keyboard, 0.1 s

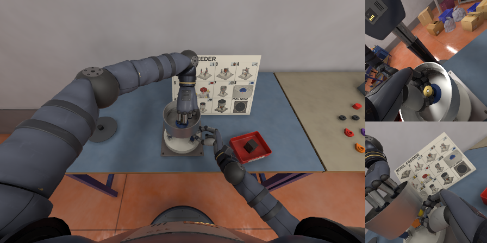R 62 572 341, -83 31 47, 49 0 87, 14, tips 15 30 124, 24 59 125, 5 59 124, -10 43 56, -22 42 51. L -1 516 378, 1 100 -1, 5 1 100, 21, tips 17 -28 124, 25 -66 126, 5 -62 124, -10 -43 56, -22 -42 51. Base. Head 0 55. Camera 679, 0 82 57, 100 0 0

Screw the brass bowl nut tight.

R> d2 r1 z5 thumb 0 -2 0 index 0 2 0 middle 0 1 0 L> r2 z4 thumb 0 2 0 index 0 -1 0 middle 0 -1 0
